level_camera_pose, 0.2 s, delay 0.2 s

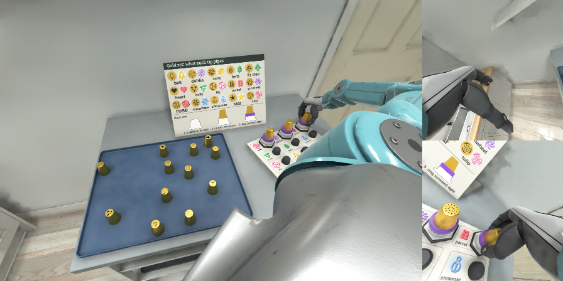R 403 524 629, 0 100 0, -19 0 98, 38, tips 15 20 124, 21 74 125, 4 73 125. L -507 -19 29, 0 100 0, 79 0 -62, 96, tips 15 12 123, 21 -106 124, 4 -106 125. Base. Head -52 46. Camera 1407, 0 72 69, 100 0 0
R601631407500600500481500598038t500500500i500500500m500500500 L373495257500600500579500438096t500500500i500500500m500500500 B500500500 E500500

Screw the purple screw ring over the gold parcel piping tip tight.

R601631408500600500511500599024t501514497i499490498m500495499
